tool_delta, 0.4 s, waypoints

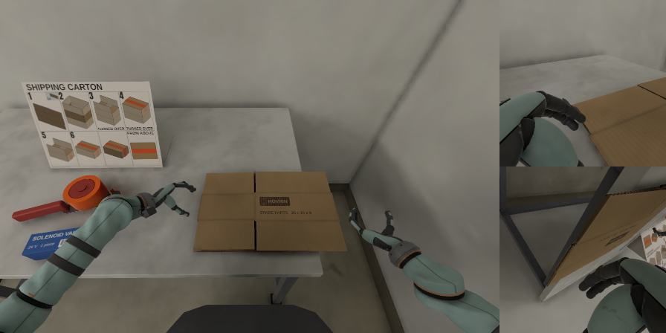R 335 533 277, 29 9 95, -91 34 24, 64, tips 13 1 104, 18 77 105, 4 78 105. L -188 574 342, 69 72 2, -7 9 -99, 70, tips 13 2 104, 18 -80 105, 3 -81 105. Base. Head 0 45. Camera 620, 0 77 64, 100 0 0

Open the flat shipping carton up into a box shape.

R504505518513536540502t500498500i500501500m500501500 L500500500500500500501t500500500m500500500 B500500500
